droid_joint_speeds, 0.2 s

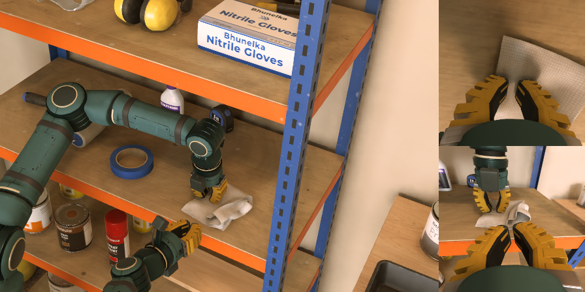R joints -15 81 57 95 -6 -22 99, 386 447 991, 13 99 -11, 97 -10 23, 6. L joints 107 48 99 99 -75 88 -94, 354 596 965, 0 14 -99, 100 -1 0, 14. Torso joints 11. Camera 859 -380 2006, -35 70 -63, 88 47 4

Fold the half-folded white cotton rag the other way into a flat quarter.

[-0.05, -0.05, 0.04, -0.01, 0.44, 0.13, 0.24, 0.93, 0.00, 0.00, 0.00, 0.00, 0.00, 0.00, 0.00, 0.87, 0.000]
